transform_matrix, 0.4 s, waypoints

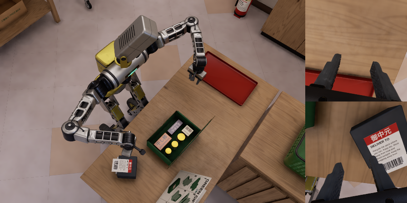R 401 -331 958, 0 0 -100, 42 -91 0, 44. L 378 303 949, 0 0 -100, -100 0 0, 51. Base. Camera 724 -606 2448, -26 36 -90, 75 66 5
right matrix: 0.907 0.421 -0.001 0.401 0.421 -0.907 -0.003 -0.331 -0.002 0.002 -1.000 0.958; gripper: 0.044
left matrix: 0.000 -1.000 0.000 0.378 -1.000 0.000 -0.004 0.303 0.004 0.000 -1.000 0.949; gripper: 0.051
base: 0.000 0.000 0.000

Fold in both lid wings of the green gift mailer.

right matrix: 0.839 0.545 -0.006 0.441 0.545 -0.839 0.013 -0.318 0.002 -0.015 -1.000 0.994
left matrix: 0.002 -1.000 -0.027 0.424 -0.998 0.000 -0.068 0.264 0.068 0.027 -0.997 0.976
